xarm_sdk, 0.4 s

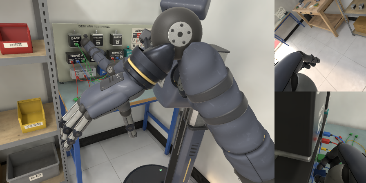R 417 -706 204, 7 -50 -87, -96 -25 7, 1, tips 12 37 122, 15 61 126, 6 45 63, -11 43 56, -22 41 51. L 388 473 431, 0 -1 -100, -100 0 0, 96, tips 15 12 123, 21 -106 124, 4 -106 125, -13 -107 122, -28 -104 102. Base. Camera 389 745 666, -19 -87 -46, -98 17 9
right.set_servo_cartesian([417.1, -706.0, 204.4, 175.3, -29.7, -72.9])
right.set_gripper_position(11)
right.move_thumb(11.7, 36.7, 122.4)
right.move_index(15.3, 61.2, 125.7)
right.move_middle(6.1, 44.7, 62.8)
right.move_ring(-10.6, 42.8, 56.3)
right.move_little(-22.4, 41.4, 50.8)
left.set_servo_cartesian([388.2, 472.9, 430.7, -179.8, -0.3, -90.0])
left.set_gripper_position(850)
left.move_thumb(15.0, 12.0, 123.1)
left.move_index(21.1, -105.6, 124.2)
left.move_middle(4.0, -106.2, 125.3)
left.move_ring(-12.6, -106.9, 121.5)
left.move_little(-28.1, -104.4, 102.2)
base.move(0.0, 0.0, 0.0)

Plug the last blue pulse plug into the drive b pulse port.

right.set_servo_cartesian([415.1, -703.5, 202.3, 175.3, -29.9, -72.7])
right.set_gripper_position(15)
right.move_thumb(12.4, 35.0, 122.7)
right.move_index(15.4, 63.0, 125.7)
right.move_middle(6.0, 44.7, 62.7)
right.move_ring(-9.9, 43.2, 56.4)
right.move_little(-21.4, 41.5, 51.2)
left.set_servo_cartesian([389.4, 470.0, 431.6, -179.9, -0.2, -90.0])
